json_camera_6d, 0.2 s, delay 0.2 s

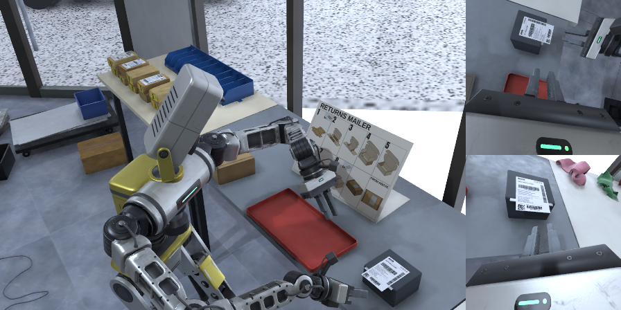R 348 377 1293, 88 22 42, 43 1 -90, 16. L 290 173 1389, 42 91 2, -81 38 -45, 16. Base. Camera 1948, -7 -82 -57
{"right": {"position": [0.348, 0.377, 1.293], "rotation": [0.208, -0.974, 0.086, 0.433, 0.013, -0.901], "gripper": 0.016}, "left": {"position": [0.290, 0.173, 1.389], "rotation": [0.412, -0.172, -0.895, -0.809, 0.383, -0.446], "gripper": 0.016}, "base": [0.000, 0.000, 0.000]}

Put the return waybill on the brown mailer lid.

{"right": {"position": [0.364, 0.377, 1.303], "rotation": [-0.259, -0.875, 0.408, 0.350, -0.479, -0.805], "gripper": 0.016}, "left": {"position": [0.290, 0.173, 1.389], "rotation": [0.412, -0.171, -0.895, -0.809, 0.382, -0.446], "gripper": 0.016}, "base": [0.000, 0.000, 0.000]}
